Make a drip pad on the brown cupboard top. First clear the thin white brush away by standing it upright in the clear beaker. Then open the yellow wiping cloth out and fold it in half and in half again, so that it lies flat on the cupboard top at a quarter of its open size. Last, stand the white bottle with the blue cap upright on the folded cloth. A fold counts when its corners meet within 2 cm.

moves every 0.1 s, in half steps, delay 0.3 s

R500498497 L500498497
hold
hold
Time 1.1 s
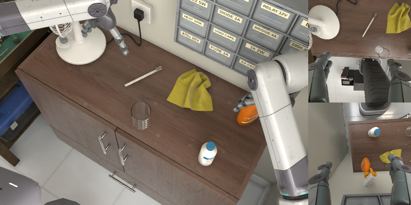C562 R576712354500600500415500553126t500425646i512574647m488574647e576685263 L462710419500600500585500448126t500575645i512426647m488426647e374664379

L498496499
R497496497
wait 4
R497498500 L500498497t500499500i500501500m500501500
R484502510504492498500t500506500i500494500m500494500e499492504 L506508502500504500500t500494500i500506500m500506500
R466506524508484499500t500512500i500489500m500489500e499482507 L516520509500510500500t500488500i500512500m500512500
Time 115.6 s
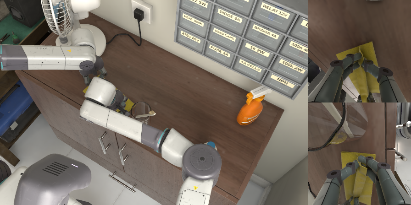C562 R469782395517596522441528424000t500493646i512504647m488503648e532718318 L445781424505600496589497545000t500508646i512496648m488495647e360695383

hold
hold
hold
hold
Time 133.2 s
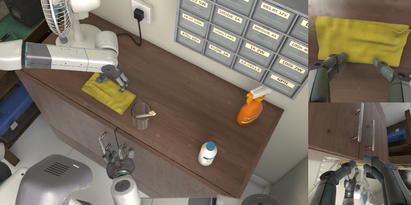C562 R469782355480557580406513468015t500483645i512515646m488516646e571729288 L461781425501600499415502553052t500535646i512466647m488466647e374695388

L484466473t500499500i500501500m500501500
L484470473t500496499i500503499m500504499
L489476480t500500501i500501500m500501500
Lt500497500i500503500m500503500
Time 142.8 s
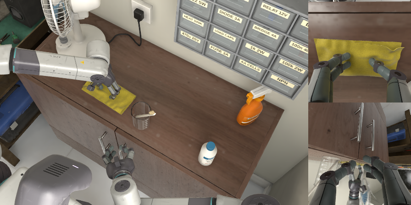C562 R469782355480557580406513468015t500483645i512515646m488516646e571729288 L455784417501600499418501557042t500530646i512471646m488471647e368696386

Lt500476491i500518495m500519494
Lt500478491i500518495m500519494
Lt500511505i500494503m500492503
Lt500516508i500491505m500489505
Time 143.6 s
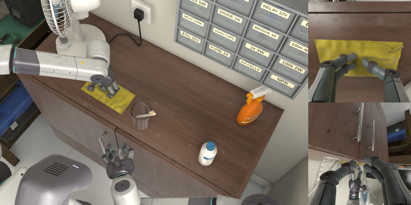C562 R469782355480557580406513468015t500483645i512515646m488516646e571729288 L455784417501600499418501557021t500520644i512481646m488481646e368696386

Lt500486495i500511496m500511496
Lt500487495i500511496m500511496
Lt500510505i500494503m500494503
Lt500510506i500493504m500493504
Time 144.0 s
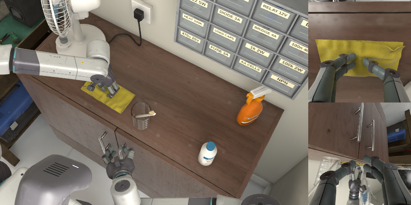C562 R469782355480557580406513468015t500483645i512515646m488516646e571729288 L455784417501600499418501557005t500510642i512487645m488488644e368696386

Li500494504
Lt500502501i500499501m500499501
Lt500490496i500508497m500508497
Lt500479490i500516493m500516493
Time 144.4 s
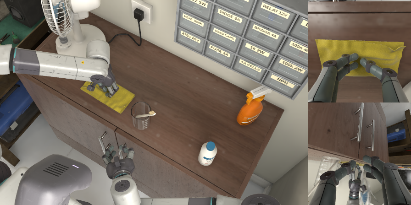C562 R469782355480557580406513468015t500483645i512515646m488516646e571729288 L455784417501600499418501557009t500513645i512487646m488487646e368696386

Lt500475486i500520491m500520491
Lt500479487i500518491m500518491
Lt500481488i500517492m500517492
Lt500507506i500497504m500496504
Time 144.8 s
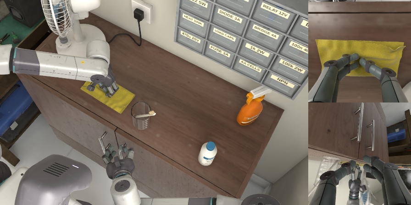C562 R469782355480557580406513468015t500483645i512515646m488516646e571729288 L455784417500600499418501557000t500502640i512495643m488495643e368696386

Lt500507506i500497504m500497504
Lt500505505i500500503m500499503
Lt500500502i500503501m500502501
Lt500497501i500504500m500504500
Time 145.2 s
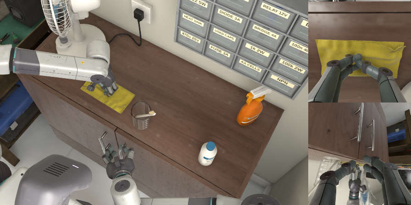C562 R469782355480557580406513468015t500483645i512515646m488516646e571729288 L455784417501600499418501557000t500502642i512496645m488495645e368696386

Li500504500m500505500
Lt500491496i500508497m500508497
Lt500479487i500518491m500518491
Lt500469477i500527483m500526484
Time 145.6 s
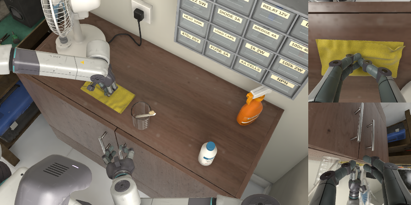C562 R469782355480557580406513468015t500483645i512515646m488516646e571729288 L455784417501600499418501557000t500504646i512497647m488495647e368696386

Lt500470477m500525484
L500494497t500474481i500522486m500521487
L500484497498500499500t500498495i500499497m500500497
L500480497t500529506i500474505m500478504
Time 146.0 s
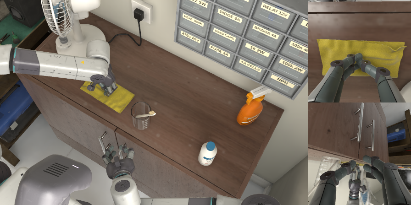C562 R469782355480557580406513468015t500483645i512515646m488516646e571729288 L455784417500600499418501557000t500497643i512502645m488501645e368696386

L500486497500500497500t500542507i500460505m500463505
L501494498t500540508i500462506m500466506
L499496502
L497498503t500513501i500486501m500485501
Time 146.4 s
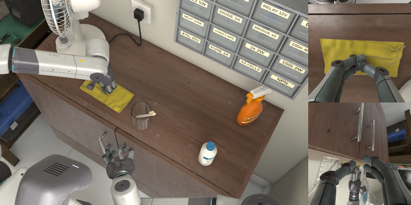C562 R469782355480557580406513468015t500483645i512515646m488516646e571729288 L455782417501600498418502557000t500496637i512503641m488502641e366695385

L495498503t500505499i500494500m500492500
L496498502t500503499
hold
hold
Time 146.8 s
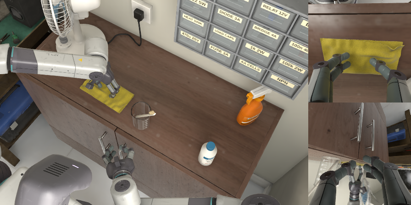C562 R469782355480557580406513468015t500483645i512515646m488516646e571729288 L454782418502600498418503557050t500534646i512467647m488468647e366696385

hold
L501506498
L501514498
L500510497
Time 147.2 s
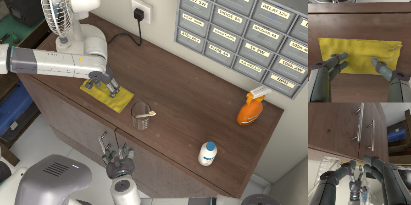C562 R469782355480557580406513468015t500483645i512515646m488516646e571729288 L454782418502600498418503557054t500536645i512465647m488465647e366696385

hold
Lt500496500i500503500m500503500
Lt500487498i500510498m500510498
Lt500478495i500517496m500517496
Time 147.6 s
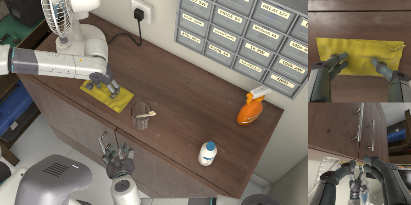C562 R469782355480557580406513468015t500483645i512515646m488516646e571729288 L454784418502600499418502557054t500536645i512465647m488465647e366696386

Lt500479494i500516496m500517496
L500498497t500488497i500511498m500511498
Lt500497501i500505501m500505501
Lt500502502i500501501m500501501
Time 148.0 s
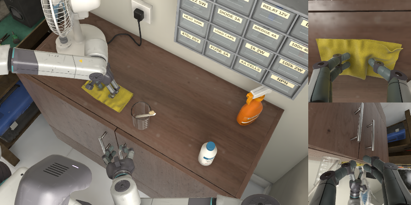C562 R469782355480557580406513468015t500483645i512515646m488516646e571729288 L454784418502600499418502557026t500521642i512477644m488477644e366697386

Lt500507503i500495502m500495502
Lt500512503i500490502m500490502
Lt500512503i500490502m500489502
Lt500511503m500491502
